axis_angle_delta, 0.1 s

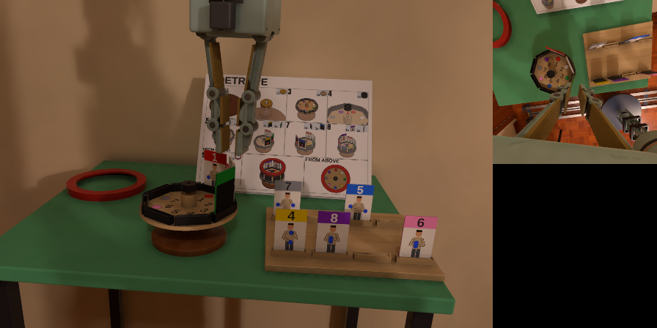R 600 480 207, 0 1 -100, -28 -96 -1, 21. Camera -74 413 377, 95 6 -30, 7 -100 3

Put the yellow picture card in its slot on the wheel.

position: -0.3 -0.9 -0.1; rotation: -0.05 -0.02 1.00 9.5
